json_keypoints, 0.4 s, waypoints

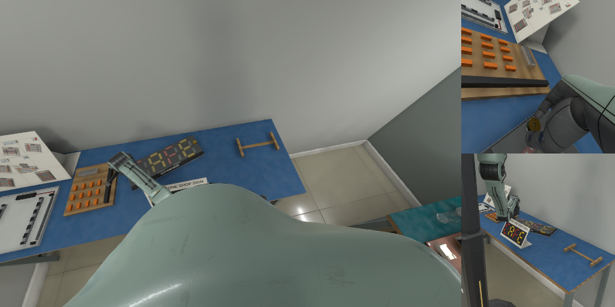R 590 455 53, 0 1 -100, 72 70 1, 15, tips 21 33 149, 20 80 150, 8 54 83, -13 51 75. Base. Camera 95 -18 863, 50 -14 -86, -26 -96 0
{"arm": {"points": [589.3, 453.9, 173.1, 577.0, 442.7, 53.0, 602.2, 467.1, 53.3], "thumb": [20.7, 32.7, 148.6], "index": [20.2, 79.7, 150.5], "middle": [8.2, 54.1, 83.4], "ring": [-13.4, 50.9, 74.7]}, "base": [0.0, 0.0, 0.000]}

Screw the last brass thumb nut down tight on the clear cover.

{"arm": {"points": [589.2, 453.9, 173.1, 580.6, 446.4, 53.0, 598.3, 463.5, 53.2], "thumb": [1.3, 40.6, 148.0], "index": [38.9, 71.8, 149.8], "middle": [8.2, 54.0, 83.1], "ring": [-13.4, 50.9, 73.9]}}
